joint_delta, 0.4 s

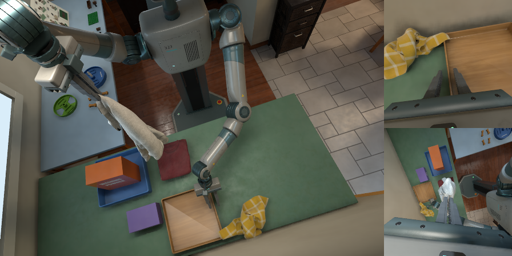R joints 159 35 -119 80 -40 114 -27, 464 -288 753, 1 0 -100, -93 38 0, 5. L joints 56 -4 -67 55 18 -69 61, 803 -68 39, 57 2 -82, 3 -100 0, 36. Torso joints 781. Base. Camera 870 -8 1244, -40 -5 -91, 23 96 -16

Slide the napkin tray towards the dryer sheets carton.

R500500500500500500500502 L518544508643526396513505 B500500500
